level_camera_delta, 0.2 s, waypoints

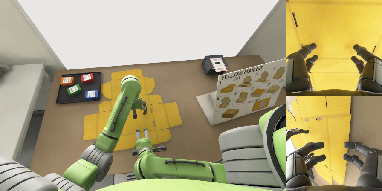R -3 721 157, -8 83 55, 13 56 -82, 44, tips 18 -30 131, 18 30 131, -18 30 131, -18 -30 130. L -51 727 314, 0 100 0, -99 0 -15, 96, tips 18 58 146, 18 -55 147, -18 -55 147, -18 58 146. Base. Camera 1499, 0 87 50, 100 0 0

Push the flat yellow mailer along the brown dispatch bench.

R500506497492499498501i500500500m500500499r500500500 L501501526500499500503t500500500i500497499m500497499r500500500 B500500500
